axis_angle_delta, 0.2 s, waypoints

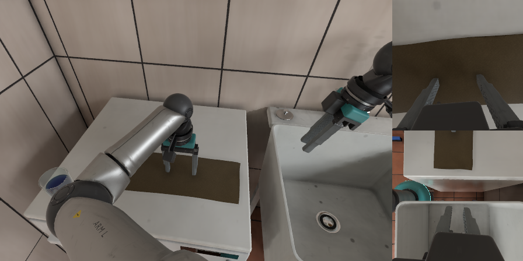R 418 -6 182, 3 30 -95, 100 -8 0, 20. L 406 308 26, -1 0 -100, 1 -100 0, 69. Camera 30 215 553, 72 10 -69, 14 -99 1

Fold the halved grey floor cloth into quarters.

right rotation: -0.27 -0.87 -0.41 0.5
left position: 0.0 -0.1 -1.4; rotation: 0.03 -0.53 -0.85 0.4
